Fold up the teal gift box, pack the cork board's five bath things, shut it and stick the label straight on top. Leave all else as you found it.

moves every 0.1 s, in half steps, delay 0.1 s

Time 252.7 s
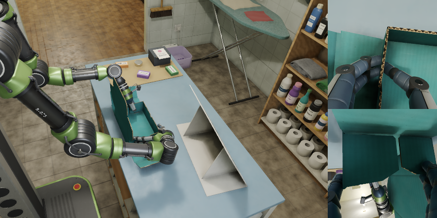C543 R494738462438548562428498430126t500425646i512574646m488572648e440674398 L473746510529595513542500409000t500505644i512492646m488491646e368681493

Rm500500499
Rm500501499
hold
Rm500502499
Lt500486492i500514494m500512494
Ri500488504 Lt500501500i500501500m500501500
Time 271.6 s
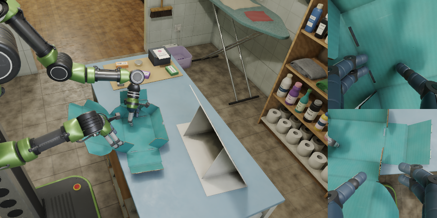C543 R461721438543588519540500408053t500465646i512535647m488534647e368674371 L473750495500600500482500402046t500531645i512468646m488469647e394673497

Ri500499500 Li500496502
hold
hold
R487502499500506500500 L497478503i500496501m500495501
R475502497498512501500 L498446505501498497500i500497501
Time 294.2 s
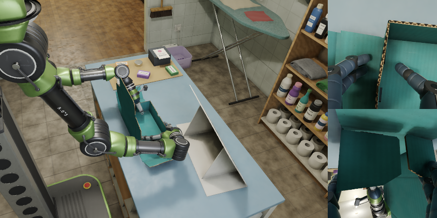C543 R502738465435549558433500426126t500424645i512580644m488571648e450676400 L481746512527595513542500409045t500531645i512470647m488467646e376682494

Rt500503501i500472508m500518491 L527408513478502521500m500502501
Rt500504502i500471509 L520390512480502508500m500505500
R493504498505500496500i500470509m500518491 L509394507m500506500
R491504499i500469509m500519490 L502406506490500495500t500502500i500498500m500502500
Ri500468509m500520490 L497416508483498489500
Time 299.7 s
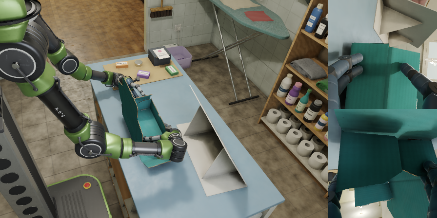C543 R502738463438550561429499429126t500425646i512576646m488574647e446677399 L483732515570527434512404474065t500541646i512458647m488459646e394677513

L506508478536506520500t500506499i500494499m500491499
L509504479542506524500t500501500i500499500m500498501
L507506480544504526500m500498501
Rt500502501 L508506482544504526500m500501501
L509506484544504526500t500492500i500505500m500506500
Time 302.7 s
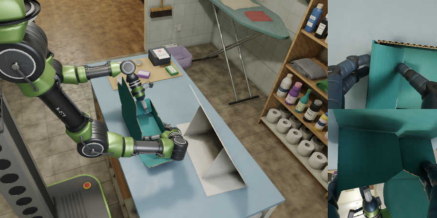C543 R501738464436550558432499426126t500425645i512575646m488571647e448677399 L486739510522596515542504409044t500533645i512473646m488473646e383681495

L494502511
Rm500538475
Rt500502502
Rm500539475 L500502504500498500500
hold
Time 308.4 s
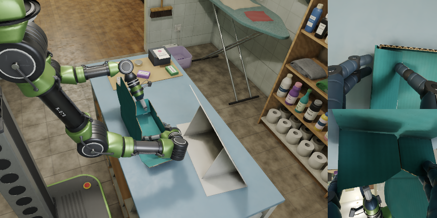C543 R501738464436549559432499426126t500425646i512575646m488571647e448677399 L485739512525596514542502409038t500530645i512475646m488475646e381682495

L504504494509500505500
Rt500502500m500539473 L507508491516500507500
Rm500540473 L505510491520500507500t500495499i500502500m500502500
L502512495524500506500t500496500
L500514500524502506500m500502500
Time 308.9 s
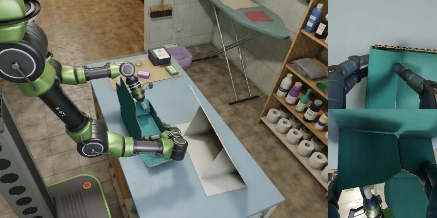C543 R501738464436549558432499427126t500425645i512575646m488571648e448677400 L486741511522595522542511410033t500526644i512475646m488476646e382681495

Rt500502501m500540472 L498514501521502505500t500497500i500502500m500502500
L495512504518502502500t500497500i500503500m500502500
Rm500539472 L496510506510502498500m500502500
Rm500538472 L495510509496502491500t500497500i500502500m500502500
Rm500537473 L497508508487502484500
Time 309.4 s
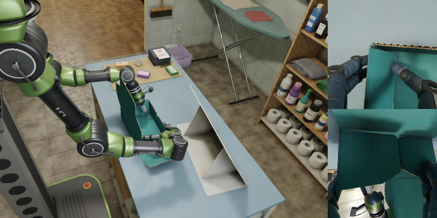C543 R501738464436549559432499427126t500425645i512575646m488572649e448677399 L485743511522592534541523412028t500524644i512479646m488478646e381681494

Rm500536474 L497506508486500486500
Rm500535475
Rt500502502m500533477
Rm500531478
Rm500529479
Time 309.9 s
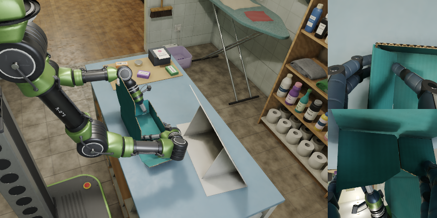C543 R501738464436549559432499427126t500424645i512575646m488571650e447677399 L485744512528592527542514410028t500524645i512479646m488479646e379682494

Rm500528480
Rt500504502m500527481
Rt500505502m500524482
Rm500524484
Rt500506502m500526485
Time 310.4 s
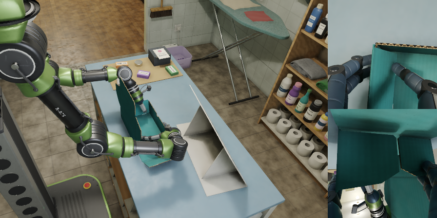C543 R501738464436549559432499427126t500423645i512574646m488568646e447677399 L485744512528592527542514410028t500524645i512479646m488479646e379682494

Rt500507502m500528486
Rm500529486
Rt500507502
Rm500530486
R497506499m500531485
Rm500533484
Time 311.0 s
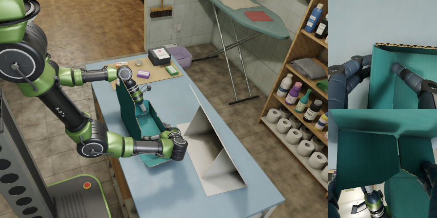C543 R501738464436549559432499427126t500425645i512574646m488568646e447677399 L485744512528592527542514410028t500524645i512479646m488479646e379682494

Rm500533483
Rm500534482
Rt500505502m500535481
Rt500505503
Rm500534481
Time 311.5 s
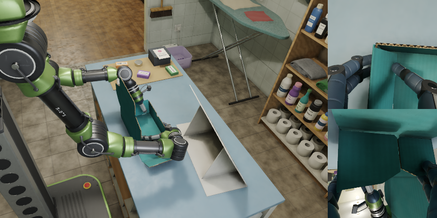C543 R501738464436549559432499427126t500426645i512574646m488569648e448677400 L485744512528592527542514410028t500524645i512479646m488479646e379682494

Rm500534480
hold
Rm500535479
hold
Rm500536478
hold
Rt500505501m500537477
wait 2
Rm500538476
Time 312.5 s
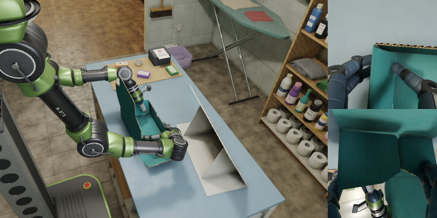C543 R501738464436549559432499427126t500426646i512574646m488570648e448677399 L485744512528592527542514410028t500524645i512479646m488479646e379682494

hold
Rt500503501m500539475
L499500503501500497500
Rm500539474 L501504502499502486500
Rt500503502m500540473 L502510499498502468500
Rm500540472 L500516500501504459500
Rt500502502m500541472 L496520500508502456500
Rm500541471 L494520500514502460500t500496500i500503500m500502500
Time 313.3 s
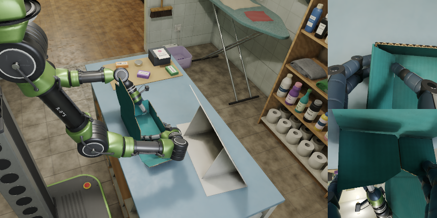C543 R501738464436549559432499427126t500426646i512575646m488570649e448677400 L486745512540588526542508409027t500523644i512479646m488479646e373682493

Rm500540471 L495522498515502466500t500495499m500503499
Rt500503501m500539472 L494524500511500479500t500494499i500505499m500504499
Rm500538473 L496522501506500489500t500493498i500506498m500505499
Rm500537474 Lt500492498i500506498m500505499
Rm500535475 Lm500505499
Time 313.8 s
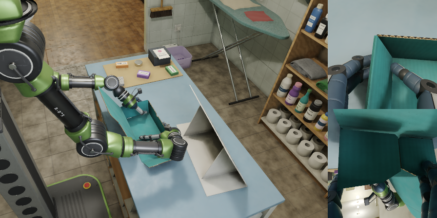C543 R501738464436549559432499427126t500425646i512575646m488571649e448677400 L486747512558575531542505410023t500521644i512480646m488481645e365682491

Rt500503500m500533477 Li500506499m500505499
Rt500502500m500531478
Rm500529479 L500506500500500500500t500492497i500508498m500507498
Rm500527480 L498512501504500494500t500491497m500508498
Rm500526481 L499518503509500490500t500489497i500510497m500509498
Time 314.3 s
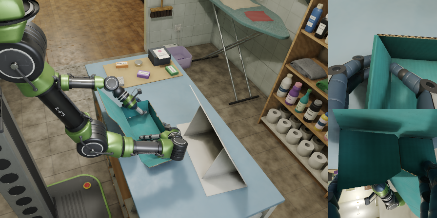C543 R501738464436549559432499427126t500426645i512575646m488571650e448677400 L486747512559574532542505410021t500520644i512481646m488481645e365682491

Rm500523483 L497522503509500490500t500489497
Rm500524485 L497526503t500489497i500511497m500510498
Rm500526485 L497528503t500489497i500511497m500510497
Rm500528486 L497534503t500489496i500512496m500511496
Rt500504502 L495538504500502500500t500488495m500511496
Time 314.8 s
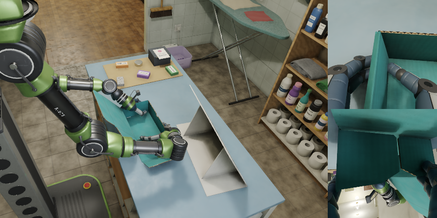C543 R500738464436549558432499426126t500424645i512574646m488567646e448677400 L486749512562570535543507410014t500515643i512483645m488484645e364682491

L495542504t500488495i500512496m500512496
Rm500531486
Rm500532485 Lt500489496i500513496m500512496
Rt500505503m500534484
Rm500534483 Lt500488495i500514495m500513496
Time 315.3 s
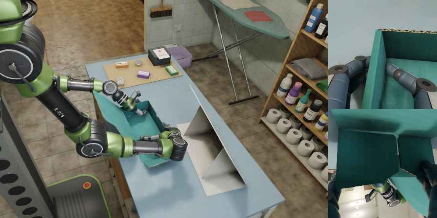C543 R500738464436549559432499426126t500424645i512573647m488567647e448676400 L486750513561569539545510411008t500510641i512485645m488486644e365682491

Rt500505503m500535482
Rm500536480 Lt500488494i500515494m500514496
Rt500506502m500536479
Ri500455506m500537478 Lt500487494i500517494m500515496
L493522503485506495500t500493497i500509497m500508498
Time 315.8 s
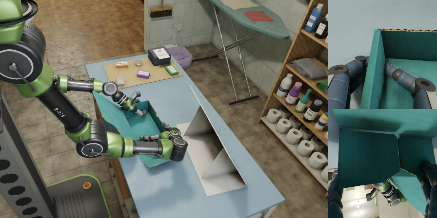C543 R501738464436549559432499427126t500425646i512574647m488569649e448677400 L486750513561569540544512411006t500509641i512485645m488486643e364682491

Rm500538477 L491498504476506494500t500501500i500500501m500501500
Rt500505501m500538476 L491484506473506496500t500502500i500499500m500499500
Rm500538475 L493476505475506501500t500502500i500497500m500498500
Rm500538474 L496476506484510502500t500502499i500497499m500498499
Rm500538474 Lt500509501i500491500m500491500
